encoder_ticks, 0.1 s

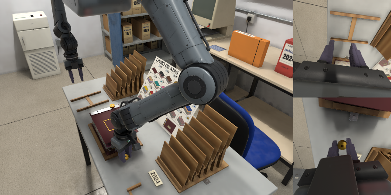R joints 18 46 -125 102 13 -53 -6, -19 -232 68, 0 0 -100, 94 33 0, 24. L joints -49 73 -54 116 14 -28 -19, -60 333 163, 0 -15 -99, 100 0 0, 41. Torso joints 720. Base. Camera -231 -797 773, 40 72 -57, 88 -48 0
2256,2574,627,3206,2195,1450,1979,24,1490,2883,1435,3372,2206,1725,1834,41,720,0,0,2048

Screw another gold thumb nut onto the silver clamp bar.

2284,2550,599,3270,2196,1374,1708,0,1489,2884,1435,3373,2208,1725,1834,41,719,0,0,2048
